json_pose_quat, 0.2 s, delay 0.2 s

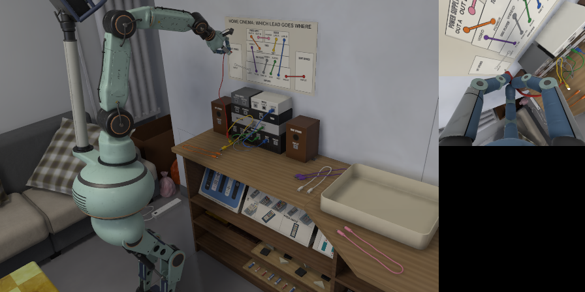R 603 -55 515, 77 6 -64, -64 -6 -77, 4, tips 0 -12 147, 7 4 136, -10 3 139. Base. Camera -704 -1300 923, 62 64 -45, 69 -72 -7
{"arm": {"position": [0.603, -0.055, 0.515], "rotation": [0.311, -0.669, 0.611, -0.288], "gripper": 0.004, "thumb": [0.000, -0.012, 0.147], "index": [0.007, 0.004, 0.136], "middle": [-0.010, 0.003, 0.139]}, "base": [0.000, 0.000, 0.000]}

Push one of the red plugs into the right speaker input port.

{"arm": {"gripper": 0.000, "thumb": [0.000, -0.009, 0.145], "index": [-0.002, 0.001, 0.130], "middle": [-0.001, 0.001, 0.134]}}
